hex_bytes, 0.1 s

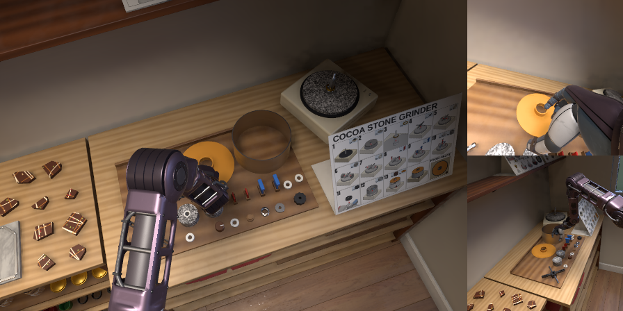R -177 966 428, -37 93 5, 8 -2 100, 38, tips 13 5 104, 13 74 105, 5 37 62, -8 34 55, -18 33 50. Base. Camera 1156, -6 88 47, 100 7 0

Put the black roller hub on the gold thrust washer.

8277D384281C8027BF883800800800800800800800800800800800800800800800800800800
